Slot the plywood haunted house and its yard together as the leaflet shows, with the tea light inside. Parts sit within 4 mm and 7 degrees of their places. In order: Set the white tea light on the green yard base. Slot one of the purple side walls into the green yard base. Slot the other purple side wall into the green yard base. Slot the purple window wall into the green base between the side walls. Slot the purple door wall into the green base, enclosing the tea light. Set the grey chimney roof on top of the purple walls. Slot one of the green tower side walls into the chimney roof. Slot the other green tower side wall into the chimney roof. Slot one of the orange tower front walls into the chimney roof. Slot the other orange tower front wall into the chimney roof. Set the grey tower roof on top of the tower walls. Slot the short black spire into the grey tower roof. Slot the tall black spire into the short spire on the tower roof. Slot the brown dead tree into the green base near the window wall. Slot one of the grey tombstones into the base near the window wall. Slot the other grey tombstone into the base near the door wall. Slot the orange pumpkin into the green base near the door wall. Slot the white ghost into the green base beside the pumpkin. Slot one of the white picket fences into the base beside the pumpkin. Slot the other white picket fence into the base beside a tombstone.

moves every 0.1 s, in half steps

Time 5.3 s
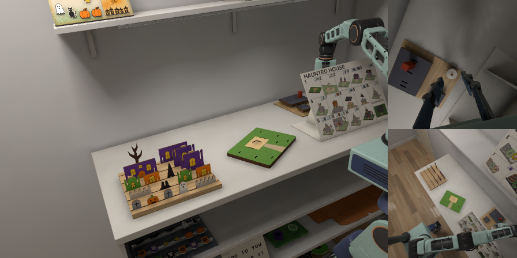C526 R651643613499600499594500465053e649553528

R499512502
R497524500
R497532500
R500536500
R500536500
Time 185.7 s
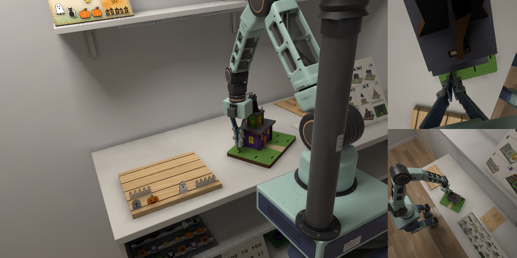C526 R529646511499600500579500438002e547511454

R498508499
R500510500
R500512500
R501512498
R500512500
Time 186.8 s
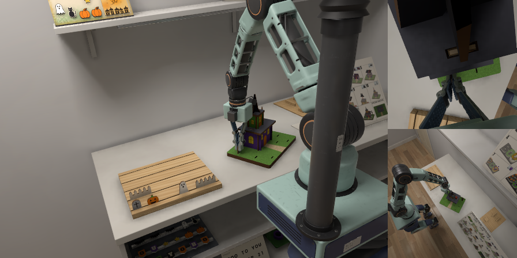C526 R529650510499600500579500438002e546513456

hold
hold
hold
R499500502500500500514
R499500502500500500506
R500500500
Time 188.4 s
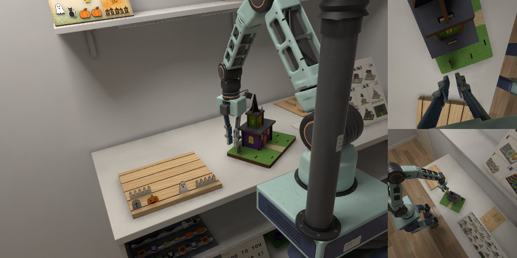C526 R521640504499600500572501430020e545507446

R420492434500512500500
R420494434500510500500
R421494435500510500500
R422494434499508502500
R421494433499508502500
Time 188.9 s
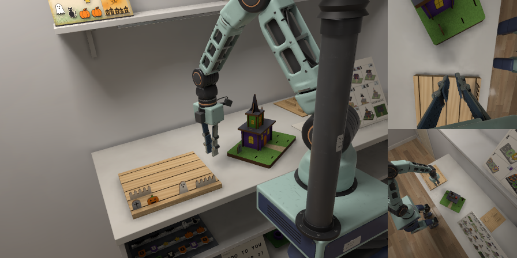C526 R499638486499600501565501424020e537506435

R418496433499508502500
R420496434500506500500
R421496435500506500500
R422498434499506502500
R421498433499506502500
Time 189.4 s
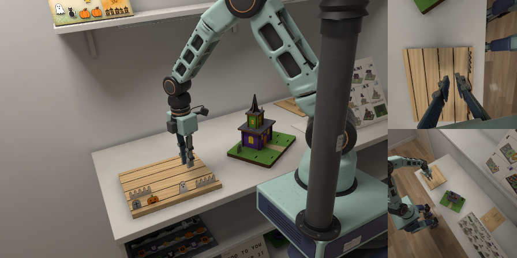C526 R477637467500600501559501419020e529508427

R420498434499508502500
R421498435499508502500
R421500435500508500500
R422500434500508500500
R421500433499510502500
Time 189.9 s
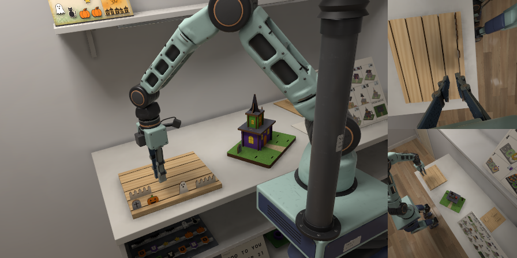C526 R455637449500600501553501415020e518513419

R423502437500512503500
R430506443502514501500
R441508452499516502500
R466512471499514502500
R485516487499508502500
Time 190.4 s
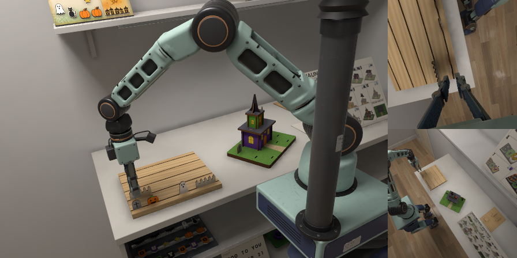C526 R438639435500600501541501409020e509521412

R494514498500504503500
R497512500
R500506500500500500500
hold
hold
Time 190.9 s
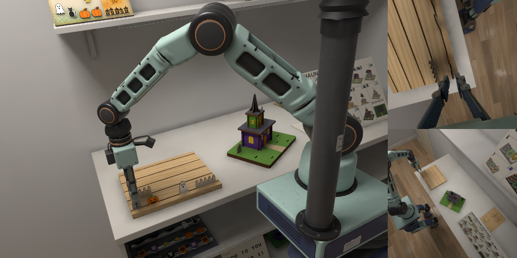C526 R437641435499600501539501408020e507522412

hold
hold
R500518500
R500534500
R502540501
R502536501499500502480
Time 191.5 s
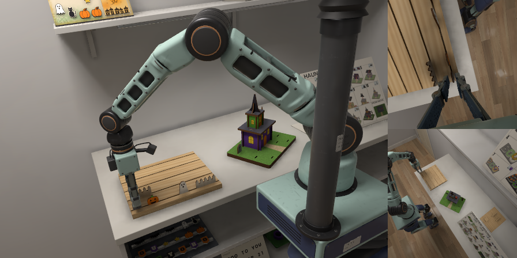C526 R437648435499600501540501408020e505524412

R501524498
R500512500
R500504500
hold
hold
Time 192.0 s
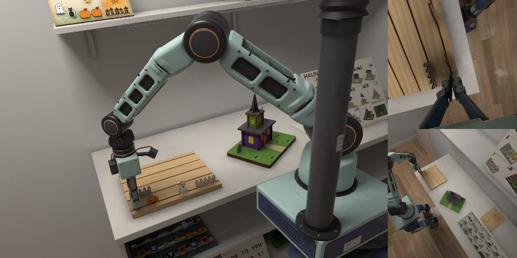C526 R437650435499600500540501408002e504526413

R500484500
R502464501500498500500
R513444509500492500500
R530436517500486500500
R552440531500484500500
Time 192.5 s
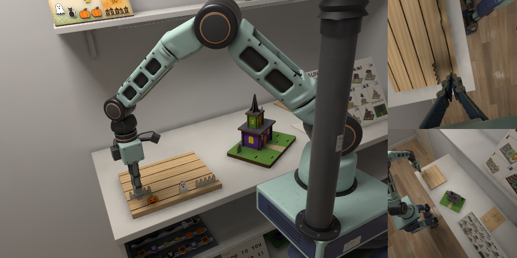C526 R442638438498600500546501411002e510519413

R572450542500486497500
R582466549500488497500
R585476551498488499500
R587484553498490499500
R588488554501490498500
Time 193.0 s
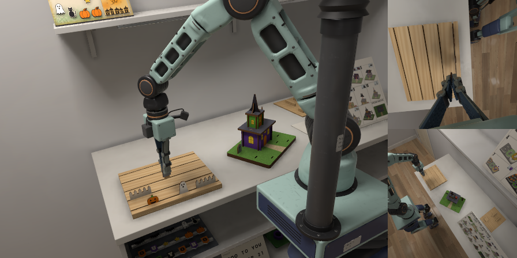C526 R465630452498600500556501417002e527507419

R587492553501492498500
R587494553500492497500
R588498554500494497500
R588500554501494498500
R588502554500494500500
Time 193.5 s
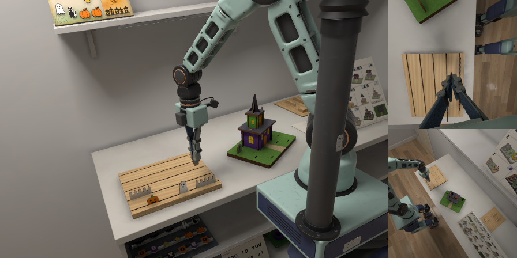C526 R489629466498600500562501421002e540501422

R587504553500494500500
R588504554501494498500
R587504555501494498500
R588508554500492497500
R587512553500492497500
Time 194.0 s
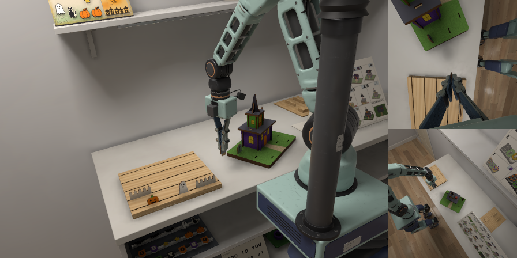C526 R514631481498600499567501426002e549499427

R587512553501492498500
R587514553500492500500
R585520551500490500500
R582526549501488498500
R575534545501486498500
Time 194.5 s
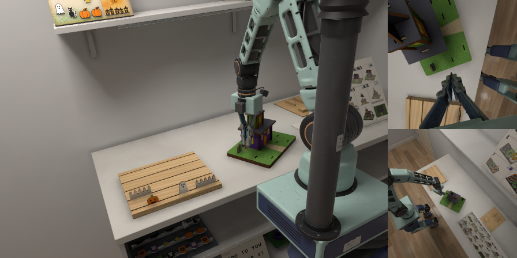C526 R537636495498600499574501433002e553501436

R563542538501486498500
R539540525501490498500
R515532510501494498500
R503524503
R500516500
